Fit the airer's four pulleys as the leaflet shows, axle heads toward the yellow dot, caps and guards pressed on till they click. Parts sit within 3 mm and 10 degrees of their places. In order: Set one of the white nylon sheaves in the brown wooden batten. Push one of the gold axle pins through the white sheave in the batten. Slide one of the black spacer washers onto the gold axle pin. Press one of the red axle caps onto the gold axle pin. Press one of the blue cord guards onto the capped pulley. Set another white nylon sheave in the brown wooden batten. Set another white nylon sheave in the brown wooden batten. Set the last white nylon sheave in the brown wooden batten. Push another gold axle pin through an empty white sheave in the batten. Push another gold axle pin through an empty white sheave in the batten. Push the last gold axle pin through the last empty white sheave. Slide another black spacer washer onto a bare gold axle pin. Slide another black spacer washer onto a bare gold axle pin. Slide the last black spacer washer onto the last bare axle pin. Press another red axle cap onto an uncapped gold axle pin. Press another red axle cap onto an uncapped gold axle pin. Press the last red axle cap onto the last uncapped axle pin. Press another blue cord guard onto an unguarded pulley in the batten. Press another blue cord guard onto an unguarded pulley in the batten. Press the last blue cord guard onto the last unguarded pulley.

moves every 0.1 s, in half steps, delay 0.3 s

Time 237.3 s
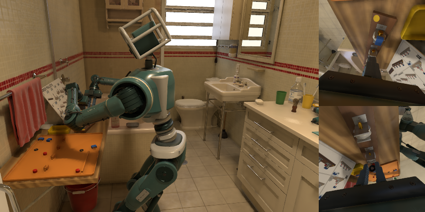C517 R385622616493583444599500488019e462586648 L382617593507580560400501510000e405595494

L499510501
hold
hold
hold
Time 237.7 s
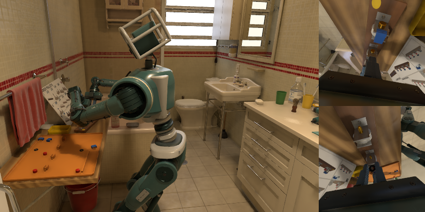C517 R384625617493582444599499486019e462587648 L381624601508580559401502510000e408594502

hold
L501498501
hold
hold
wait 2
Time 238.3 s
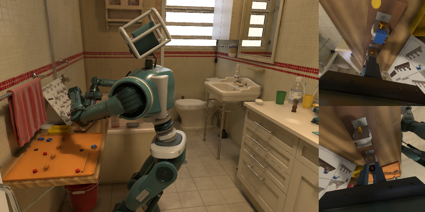C517 R384625617493582444599499486019e462587648 L381624602507580560401502510000e408594502

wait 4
R500510500499500501500 L499512501
R501522501 L497524503
R501532504499500501500 L497536503500502500500
R500538506499500501500 L499542501
R498538504 L499544501
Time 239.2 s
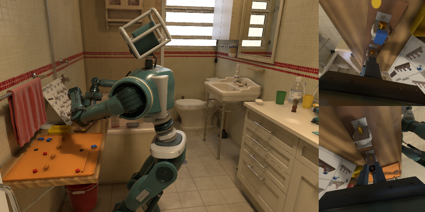C517 R384626617493582443599499486019e462587648 L381626602507580560401502510000e409594502

R499532501 L500538503
R500526500 L501520507
R501520499 L504508510
R500510500 L501502507
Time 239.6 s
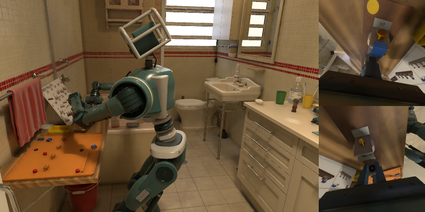C517 R384634618492581442599500486019e462590647 L380634602508580559401502511000e411597503

hold
hold
hold
R498500491497502500500
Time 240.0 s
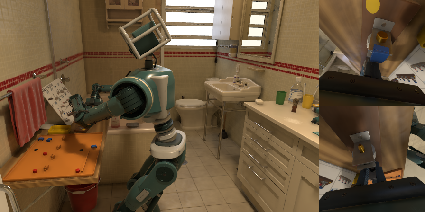C517 R384637618492581443599500487019e462591646 L381636604508580559401502511000e412597505

R494502481
R494502478
R498500483
R498500489
hold
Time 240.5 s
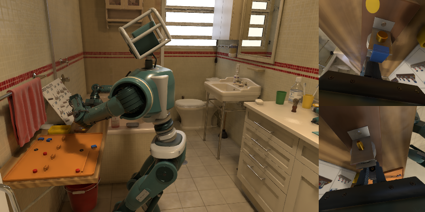C517 R384637615492581442599500486019e462592646 L381636604508580559401502511000e412597505

hold
hold
hold
hold
hold
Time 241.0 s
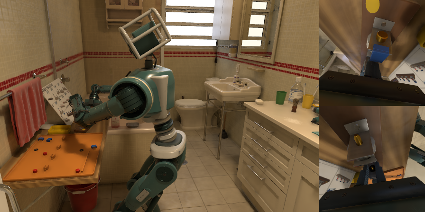C517 R383637613492581442599500486019e462592645 L381636604508580559401502511000e412597505

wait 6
R500500500500500500512 L499486496
R501498501 L499466490
R501486504 L499442487
R502468509500498500506 L501426483
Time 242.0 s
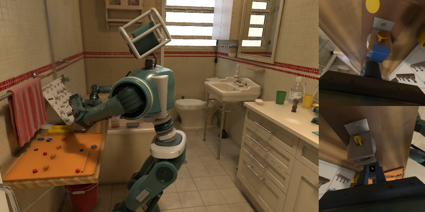C517 R383637613492581442599500486019e462592645 L381636604508580559401502511000e412597505

R501438504503496500500 L504440453
R497418494506494500500 L504466418e473518419
R489424475511484498500 L503484398
R482446462517472498500 L503490393
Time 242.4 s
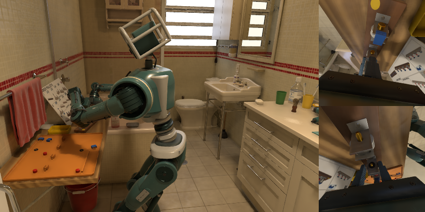C517 R384633615492581442599500487036e462591646 L381623600508580560401501511000e409595502

R478468455521468500500 L503494393
R480482456523468501500 L503494390
R480492456521466503500 L502496391
R480498456522468504500 L499496394
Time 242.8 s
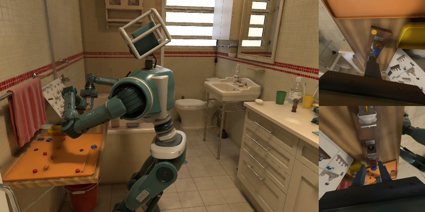C517 R381618609500586449600500501036e455585644 L381619579507580560401501511000e404600483

R483502454521468505500 L503494390
R484504452521468508500 L509492390
R485504454521468508500 L509492393
R483502454519468510500 L506492393
